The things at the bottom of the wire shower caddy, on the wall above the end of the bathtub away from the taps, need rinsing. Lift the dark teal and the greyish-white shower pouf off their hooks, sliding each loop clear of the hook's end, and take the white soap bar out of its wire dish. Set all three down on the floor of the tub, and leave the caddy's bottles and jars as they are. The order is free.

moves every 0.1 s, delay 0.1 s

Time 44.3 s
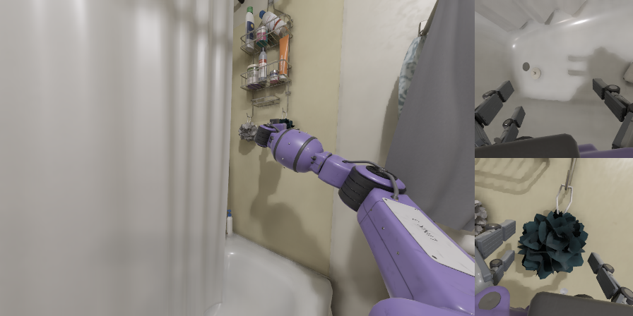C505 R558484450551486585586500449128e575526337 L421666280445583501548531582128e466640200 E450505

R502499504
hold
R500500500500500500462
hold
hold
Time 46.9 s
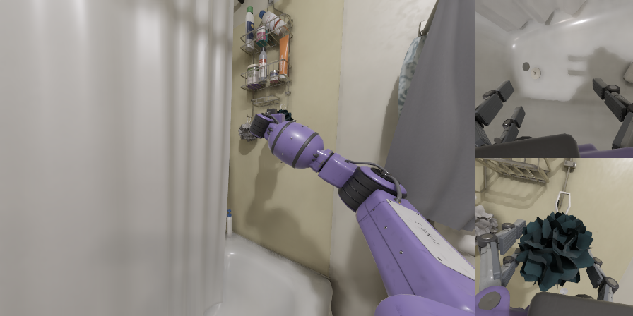C505 R552476439550486585586500449104e576527337 L421666280445583501548531582128e466640200 E450505

R478511473496498502500
R477523476492496504500 L500500500
R476534480488495505500
R474542484485494506500
R474546485483493507500
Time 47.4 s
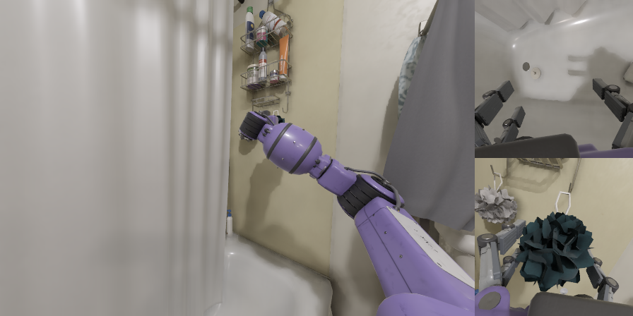C505 R539487425544500590590499456104e576532339 L421666280445583501548531582128e466640200 E450505

R474547485483493507500
R475548485483493506500e502505500
R476549485483492506500
R477550485483492505500
R479551486484493504500
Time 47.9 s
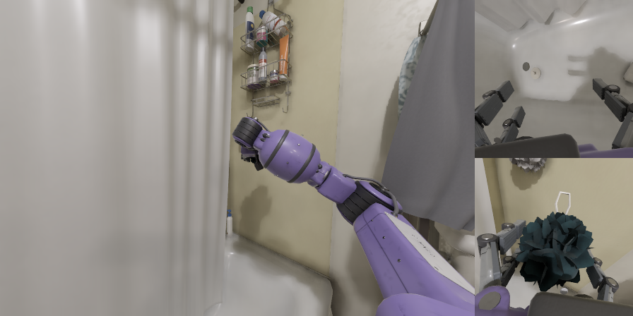C505 R526513417530532590595498470104e576536339 L421665280445583501548531582128e466640200 E450505

R481552486485494503500
R482553486485494502500
R484553487485493501500
R485553487486493501500e502522500
R487553488487494500500e505512498
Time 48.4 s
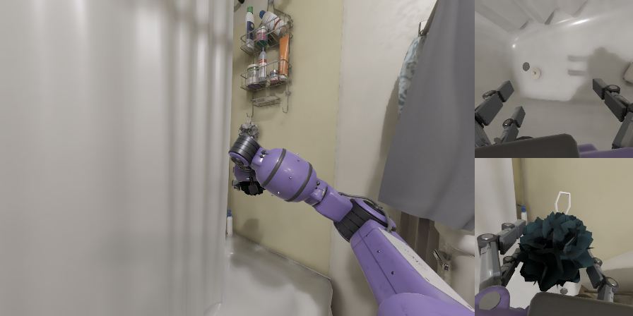C505 R516542409517557581598495483104e576548341 L421665280445583501548531582128e466640200 E450505

R487552488487494500500e509503496
R487553487487494500500e509504496
R488552487487494500500e504512498
R488553488487493500500e501518499
R488553488487493500500
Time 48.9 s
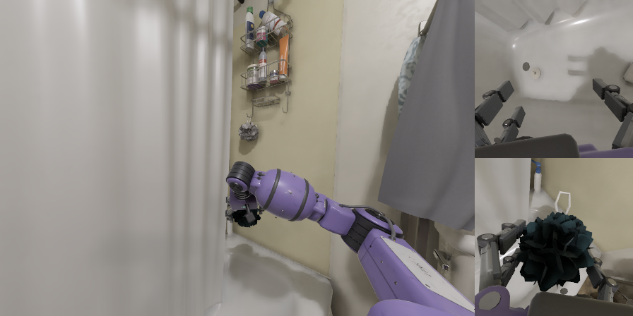C505 R509571402509574566600491496104e579553339 L421665280445583501548531582128e466640200 E450505

R488552487487493500500
R487551487487494500500
R487552487487494499500
R487552487488493500500
R488552487488493500500
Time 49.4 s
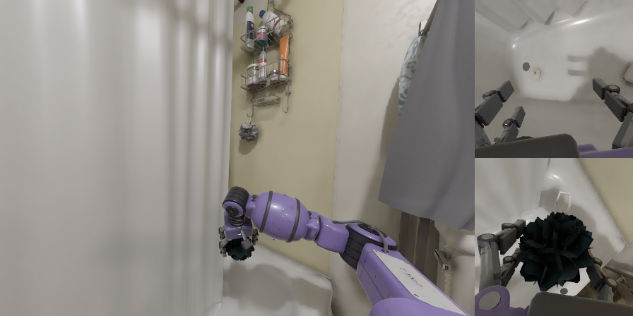C505 R503597396504587549599491509104e578563339 L421665280445583501548531582128e466640200 E450505

R488552488487494500500
R487552488487494500500
R488552487488494500500
R489552488490495500500
R490553489491495500500
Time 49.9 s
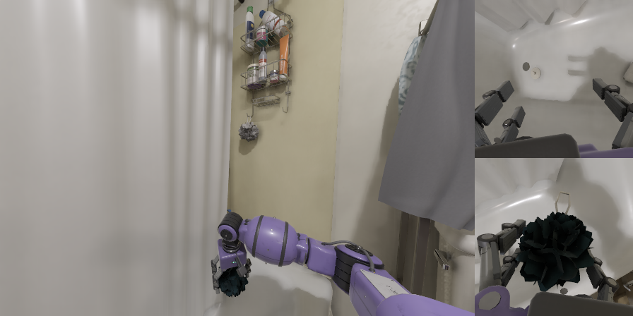C505 R495629388500597525597494523104e572576338 L421665280445583501548531582128e466640200 E450505

R491553490491495500500
R491553491492496500500e485532490
R492553492494497500500
R494553492495497500500
R495553494496498501500
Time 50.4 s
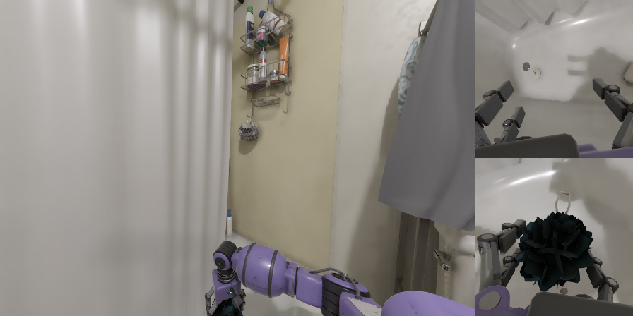C505 R490659383499600509595498532104e564593334 L421666280445583501548531582128e466640200 E450505

R495554495498499501500
R496554496499499500500
R498554497
R498554498
R498554498
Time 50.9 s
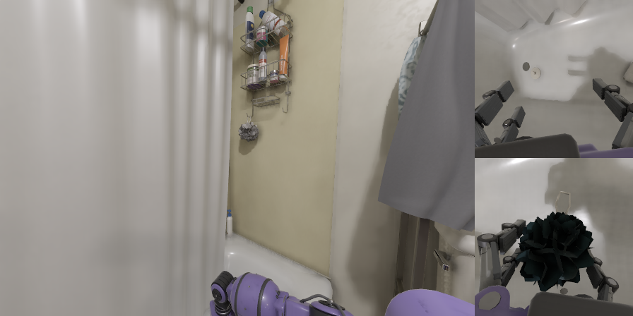C505 R488689381499600505594499534104e554605329 L421666280445583501548531582128e466640200 E450505

R499554498
R499552498
R499547499
R499539500
R500528500501500500500
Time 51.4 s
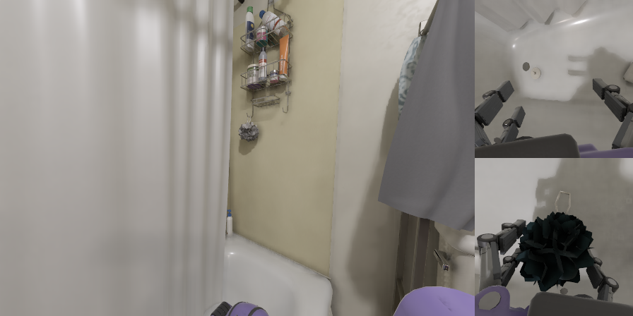C505 R487718379499600505594500534104e539615322 L421665280445583501548531582128e466640200 E450505

R500519501
R501515502
R500513501
R500507500
R500502500
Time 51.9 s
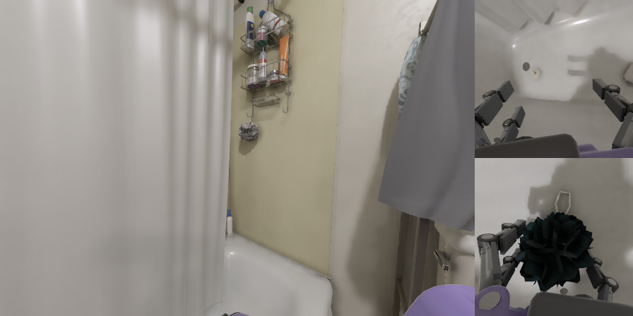C505 R487727379499600505594500534104e525616319 L421666280445583501548531582128e466640200 E450505

hold
hold
R501501500500500500524
hold
hold
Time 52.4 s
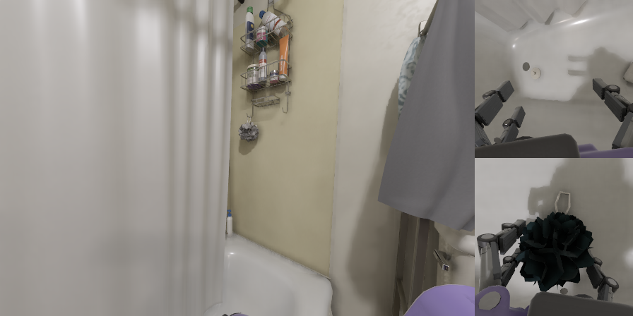C505 R487727380499600506594499534104e525616319 L421666280445583501548531582128e466640200 E450505

hold
R499500500
R500500500
hold
hold
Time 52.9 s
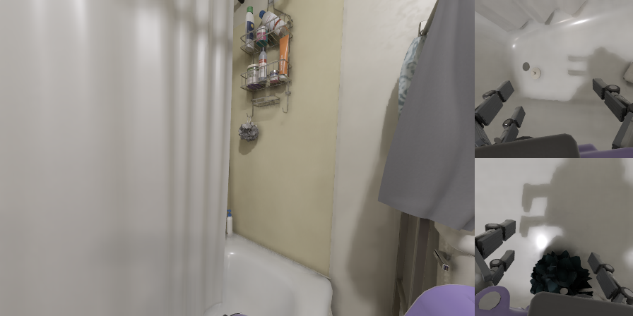C505 R487728379499600506594499534128e525616319 L421666280445583501548531582128e466640200 E450505

hold
hold
hold
hold
hold
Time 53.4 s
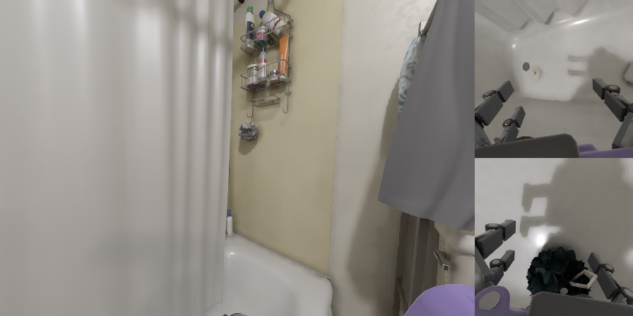C505 R487728379499600506594499534128e525616319 L421666280445583501548531582128e466640200 E450505

hold
hold
hold
hold
hold
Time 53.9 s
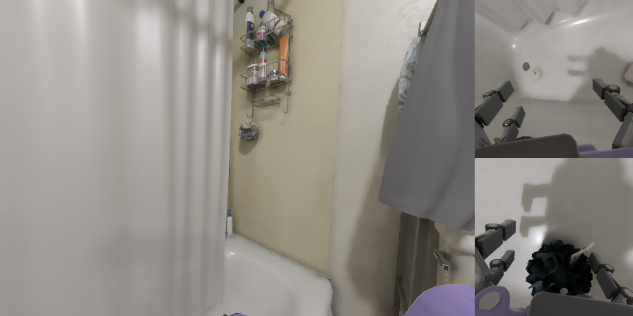C505 R487728379499600506594499534128e525616319 L421666280445583501548531582128e466640200 E450505

hold
hold
hold
hold
hold
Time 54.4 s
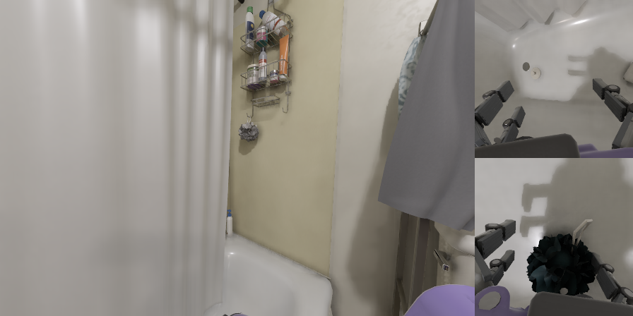C505 R487728379499600506594499534128e525616319 L421666280445583501548531582128e466640200 E450505

hold
hold
R500499500
R503493501
R506484503
